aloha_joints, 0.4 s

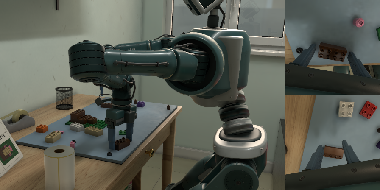R joints 89 43 -96 75 -89 84 -93, 554 -283 71, 0 0 -100, -82 -57 0, 48. L joints 98 53 -119 140 -104 72 -108, 279 184 30, 0 0 -100, -27 -96 0, 82. Torso joints 302. Base. Camera -134 1160 449, 32 -92 -23, -94 -34 4
[1.718, 0.926, -2.082, 2.440, -1.816, 1.254, -1.881, 0.75, 1.557, 0.750, -1.674, 1.311, -1.549, 1.458, -1.616, 0.43, 0.302, 0.000, 0.000, 0.000]

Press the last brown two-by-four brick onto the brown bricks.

[1.719, 0.925, -2.082, 2.439, -1.815, 1.254, -1.882, 0.75, 1.520, 0.853, -1.668, 1.215, -1.554, 1.427, -1.563, 0.43, 0.302, 0.000, 0.000, 0.000]
